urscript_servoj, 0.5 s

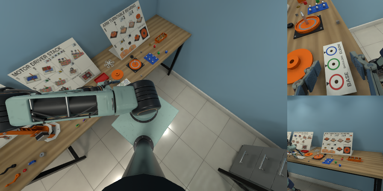R joints -53 69 -31 119 -16 35 -35, 334 -76 26, -13 -79 -60, -99 15 1, 76. Torso joints 404. Base. Camera -45 92 734, 23 -28 -93, -78 -63 0
servoj([-0.9318, 1.1994, -0.5457, 2.0697, -0.2801, 0.6167, -0.6031])
rq_move(114)
set_torso([0.404])
set_base([0.000, 0.000, 0.0000])

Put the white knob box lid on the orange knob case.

servoj([-0.9323, 1.1973, -0.5465, 2.0742, -0.2799, 0.6087, -0.6001])
rq_move(171)
